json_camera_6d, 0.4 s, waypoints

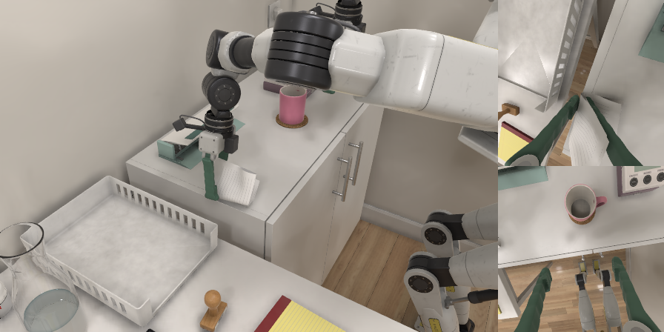R 238 -231 1124, 0 80 60, 52 -51 68, 124. L -83 63 1008, -9 90 42, 38 -36 85, 8. Camera 1469, 0 -80 -60
{"right": {"position": [0.238, -0.231, 1.124], "rotation": [-0.852, -0.314, 0.418, 0.523, -0.509, 0.684], "gripper": 0.124}, "left": {"position": [-0.083, 0.063, 1.008], "rotation": [-0.921, -0.236, 0.310, 0.379, -0.357, 0.854], "gripper": 0.008}}

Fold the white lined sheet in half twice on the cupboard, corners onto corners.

{"right": {"position": [0.238, -0.232, 1.125], "rotation": [-0.852, -0.314, 0.418, 0.523, -0.509, 0.684], "gripper": 0.124}, "left": {"position": [-0.080, 0.059, 1.015], "rotation": [-0.920, -0.242, 0.308, 0.340, -0.102, 0.935], "gripper": 0.005}}
